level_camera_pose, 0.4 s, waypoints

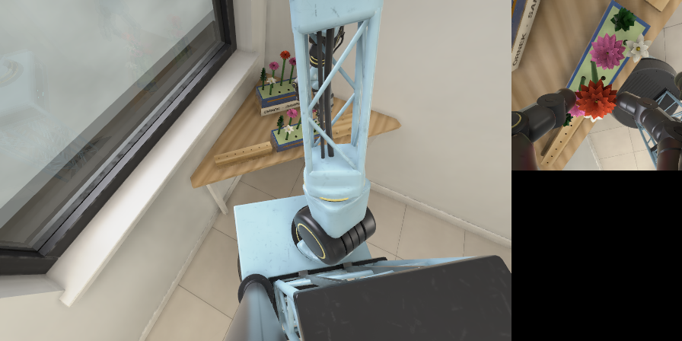R 213 642 625, 1 100 -2, 70 -2 -71, 46, tips 0 -36 176, 30 95 176, 0 34 178, -30 98 176. Camera 1667, 0 90 43, 100 0 0
R553661406501600498570498429046t500500500i500500500m500500500r500500500

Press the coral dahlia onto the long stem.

R553663406501600498570498429031t500511497m500484496
